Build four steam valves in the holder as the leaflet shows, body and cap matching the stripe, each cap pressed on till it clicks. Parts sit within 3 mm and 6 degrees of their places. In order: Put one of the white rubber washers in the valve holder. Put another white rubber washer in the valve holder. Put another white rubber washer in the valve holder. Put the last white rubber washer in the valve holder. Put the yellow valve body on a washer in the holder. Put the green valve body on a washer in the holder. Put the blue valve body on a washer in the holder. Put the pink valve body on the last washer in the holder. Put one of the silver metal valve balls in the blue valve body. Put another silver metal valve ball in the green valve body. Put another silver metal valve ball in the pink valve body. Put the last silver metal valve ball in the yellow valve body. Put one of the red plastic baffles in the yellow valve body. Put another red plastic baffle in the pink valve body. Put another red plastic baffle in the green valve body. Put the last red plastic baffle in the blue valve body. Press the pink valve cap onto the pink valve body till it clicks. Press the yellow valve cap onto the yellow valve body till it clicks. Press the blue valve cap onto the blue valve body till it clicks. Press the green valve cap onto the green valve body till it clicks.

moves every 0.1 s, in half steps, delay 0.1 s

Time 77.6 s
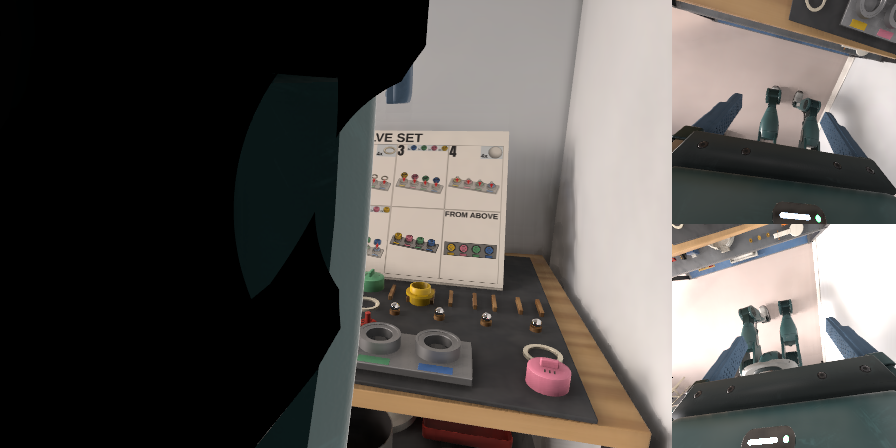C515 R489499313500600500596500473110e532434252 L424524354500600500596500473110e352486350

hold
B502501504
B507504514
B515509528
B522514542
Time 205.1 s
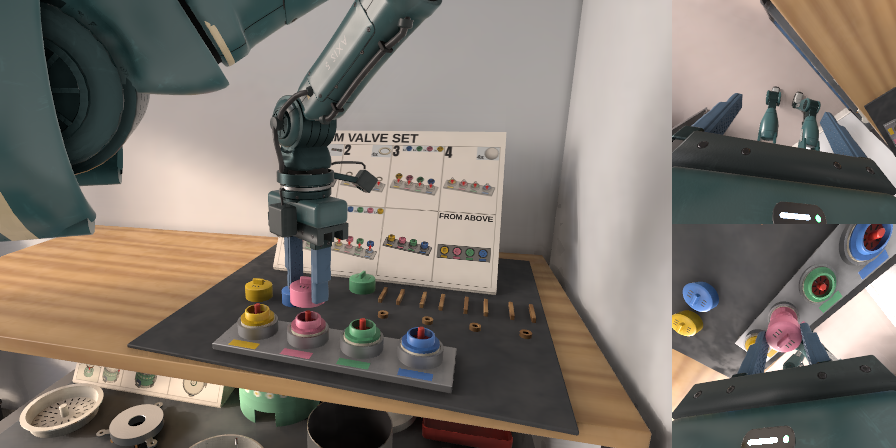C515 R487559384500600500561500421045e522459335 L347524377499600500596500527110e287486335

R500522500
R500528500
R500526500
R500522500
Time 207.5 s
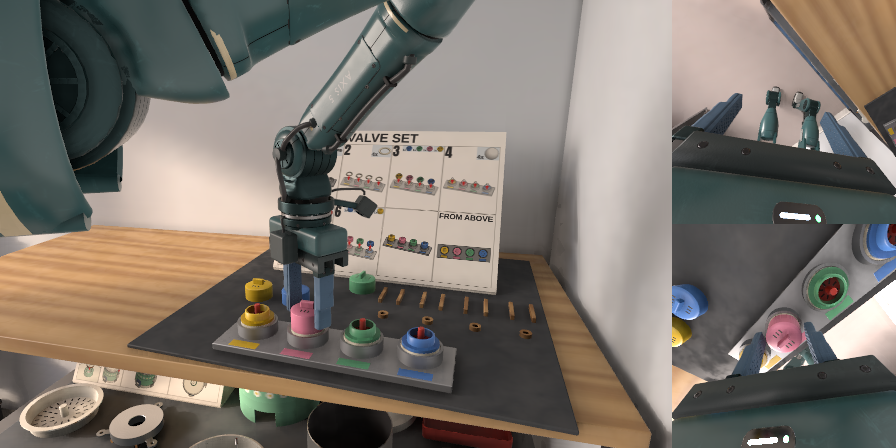C515 R487568384500600500561500421055e524465339 L347524377499600500596500527110e287486335

R497470503
R489454517
R479448537e495496508
R468464558499514498500e496520537
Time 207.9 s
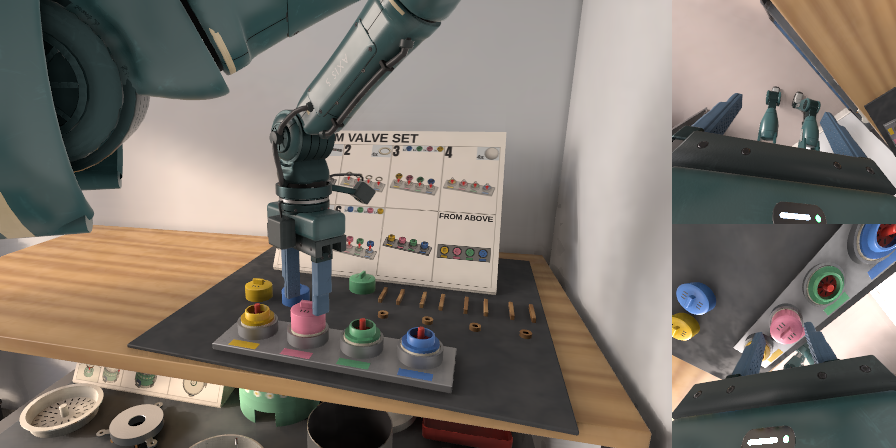C515 R486560387500600501561500421055e523462338 L347524377499600500596500527110e287486335

R456484573498528501500e491538565
R454494580498532501500e478526576
R456498579500532500505e458500579
R454504580502534499500e440482581
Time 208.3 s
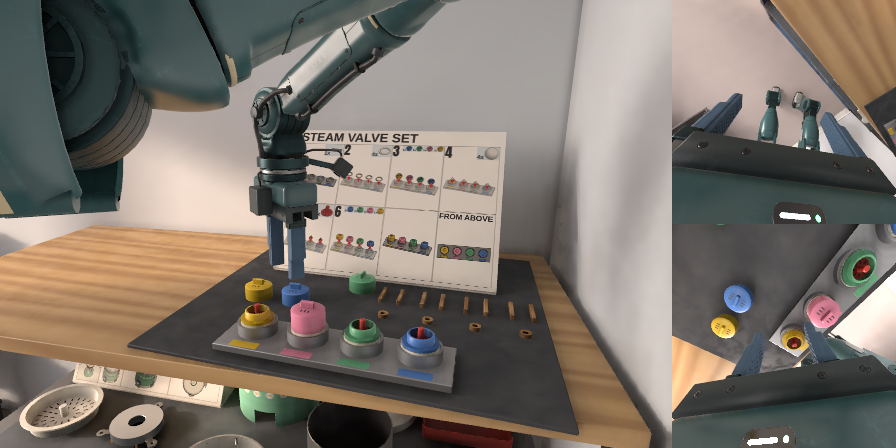C515 R476556405500600499542499409060e517466354 L347524377499600500596501527110e287486335

R451510583502536499500
R452522579503536501500
R457536571503534501500
R471540551503530501500
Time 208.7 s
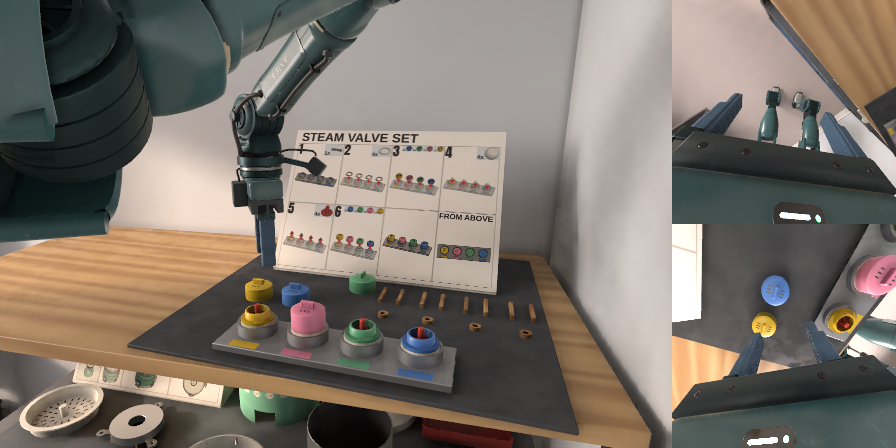C515 R467560420500600499519499402060e502465371 L347524377499600500596501527110e287486335

R486538526503524501503
R495524510503514501500
R499510504502504499495
hold
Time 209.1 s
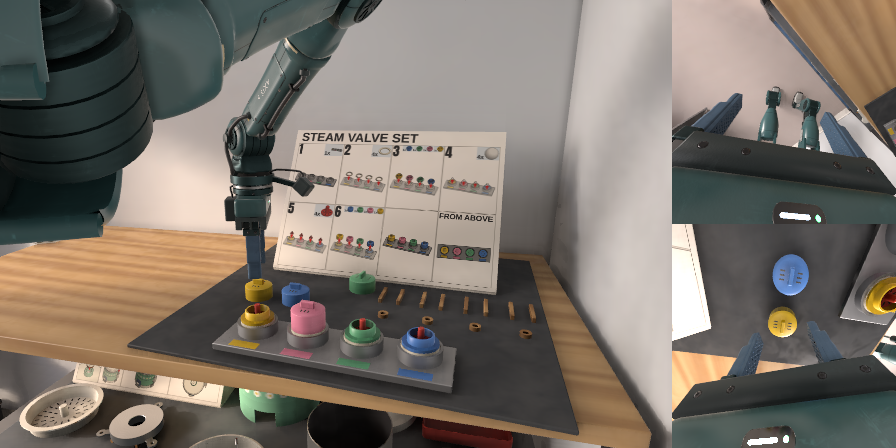C515 R464566425500600500505500400062e498467375 L347524377499600500596501527110e287486335

R502500499500500500500
hold
hold
hold
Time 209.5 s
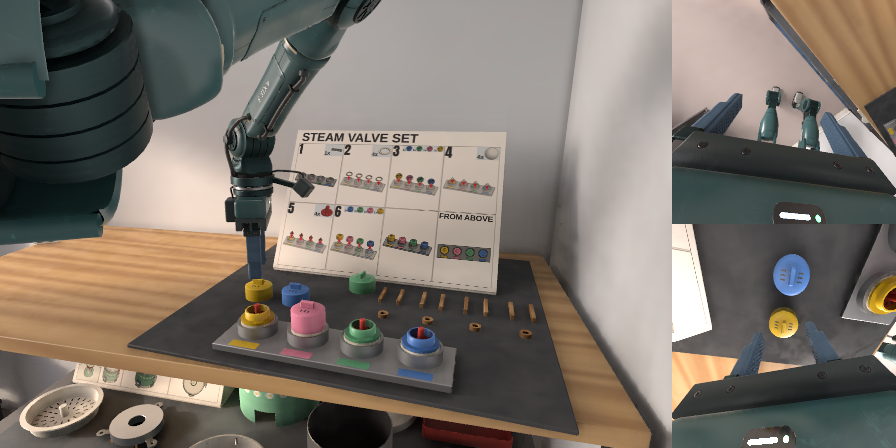C515 R464566425500600500505500400058e498467375 L347524377499600500596500527110e287486335

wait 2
R500514500
R498526501500500500503
R499534503
R499532503
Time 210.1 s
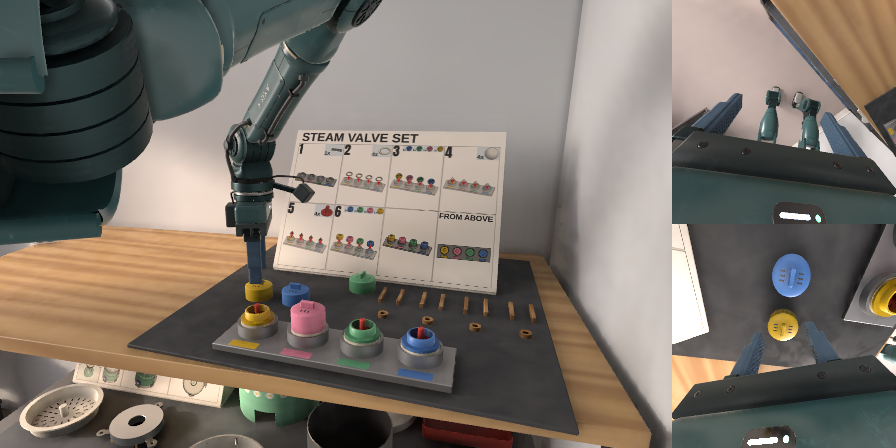C515 R464570425500600500505500400061e497469377 L347524377499600500596500527110e287486335

R500526500500500500496
R500520500
R500512500
R500506500
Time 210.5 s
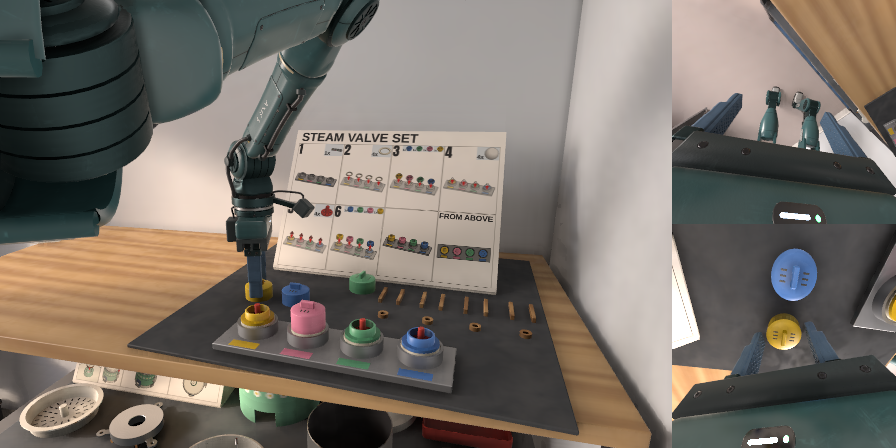C515 R464575425500600500505500400057e496471379 L347524377499600500596500527110e287486335

hold
hold
R500500500500500500476
hold
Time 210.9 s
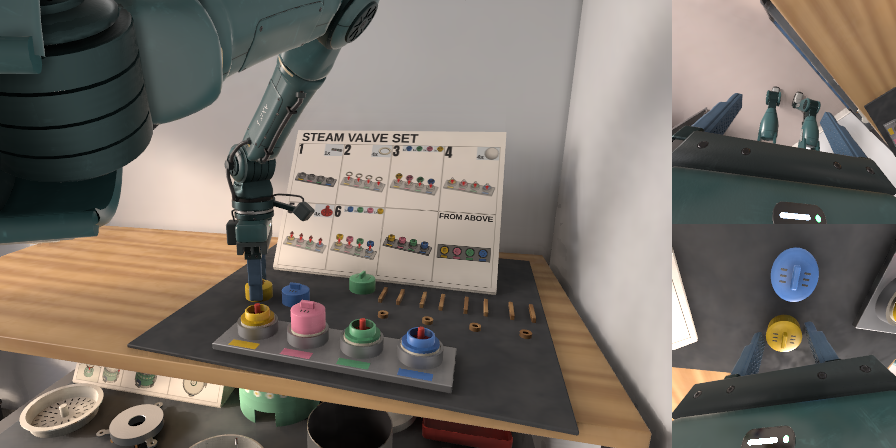C515 R464576425500600500505500400055e496471379 L347524377499600500596500527110e287486335

hold
hold
R500496500
R501482497
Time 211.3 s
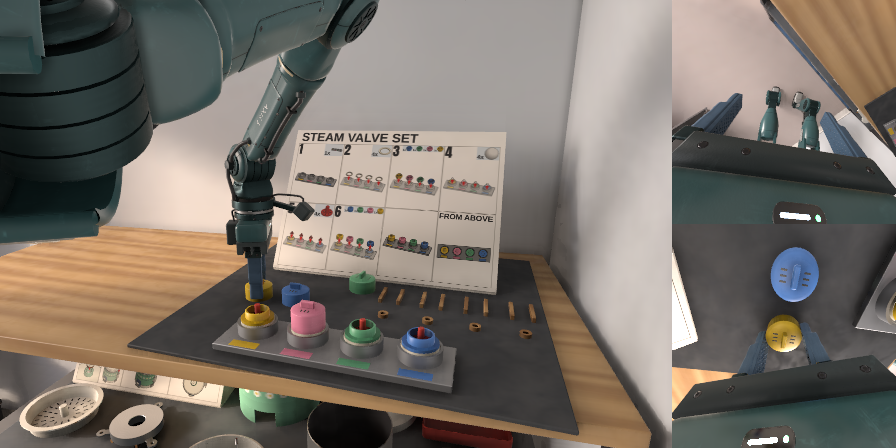C515 R464575425500600500505500400045e496471379 L347524377499600500596500527110e287486335

R502464493
R504444471
R509432443
R513444419
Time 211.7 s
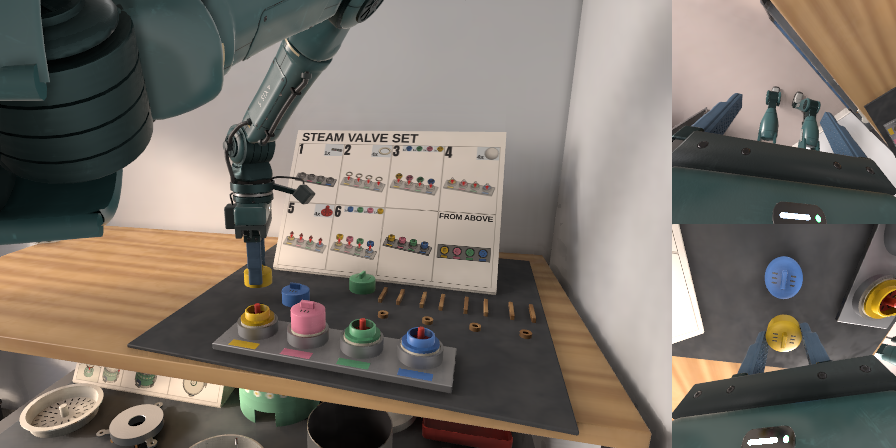C515 R465564419500600500505500400045e502464371 L347524377499600500596500527110e287486335

R516464403
R518482396
R517492400
R514496421498502501500
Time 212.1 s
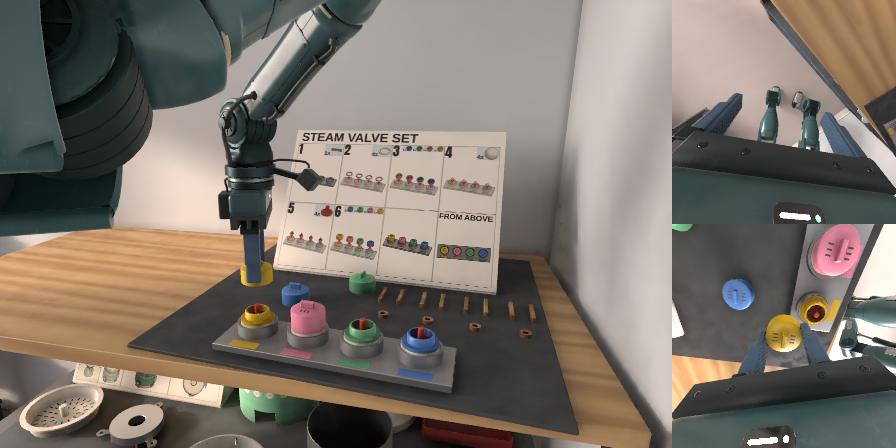C515 R468559398500600501505501400045e512460356 L347524377500600500596500527110e287486335

R508500446
R505502473
hold
hold
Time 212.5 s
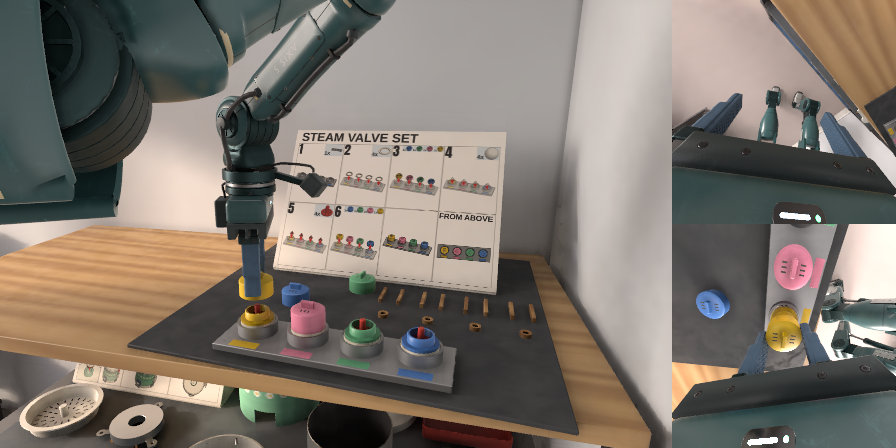C515 R469559391500600500504500400045e515459351 L347524377499600500596500528110e287486335

R500500500
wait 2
R500510500
R500522500
R500526500
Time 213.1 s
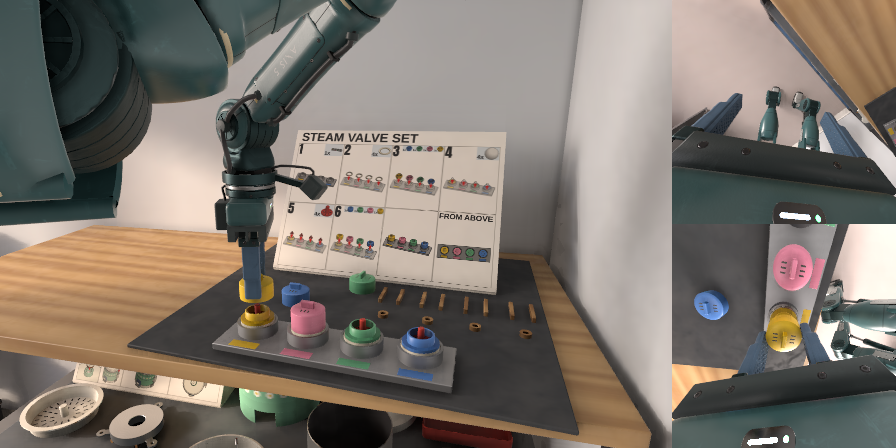C515 R469562390500600500504500400045e515460352 L347524377499600500596500527110e287486335

R500526500
R499522498
R500518500
R500518500
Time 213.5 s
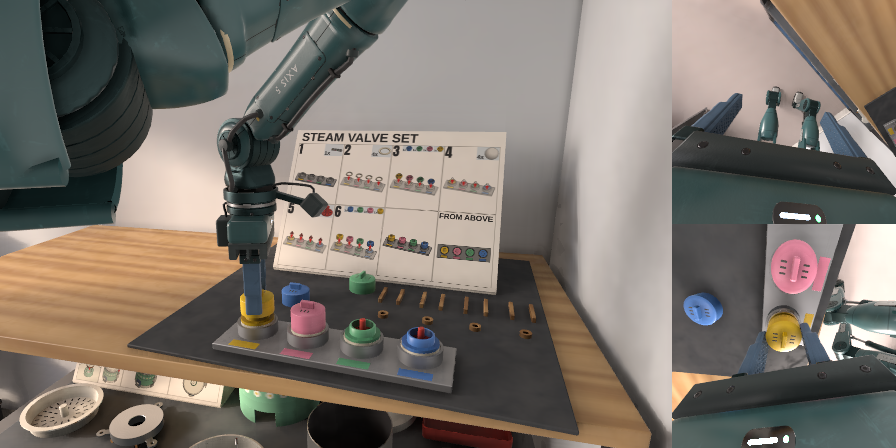C515 R469566390500600500504500400045e514462355 L347524377499600500596500527110e287486335

R500518500
R500514500
R500516500
R500518500
